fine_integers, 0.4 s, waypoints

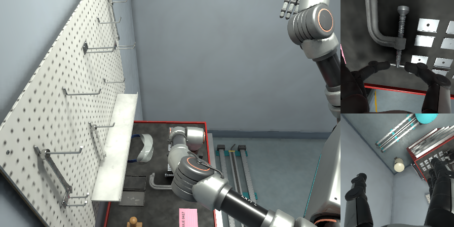R 425 -550 637, 0 0 -100, 0 100 0, 126, tips 0 -75 145, 23 74 147, 0 74 147, -23 74 147. L 575 6 42, 4 13 -99, 52 -85 -9, 26, tips 0 23 129, 23 -103 129, 0 -21 131, -23 -103 129. Base. Camera 288 608 1088, 37 -60 -71, -85 -53 0
42468,-55035,63715,-4,31413,-17,12610,0,-7531,14509,2303,7364,14674,0,7364,14673,-2303,7364,14673,57529,628,4189,-29139,-8110,-1125,2555,0,2258,12873,2303,-10261,12895,0,-2067,13054,-2303,-10261,12895,0,0,0

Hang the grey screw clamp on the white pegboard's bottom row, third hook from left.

42458,-55038,63717,-3,31412,-15,12610,0,-7528,14510,2303,7360,14675,0,7360,14675,-2303,7360,14675,57511,954,1254,-29150,-8106,-1139,2176,0,2058,12873,2303,-10264,12992,0,-1943,13055,-2303,-10264,12992,0,0,0
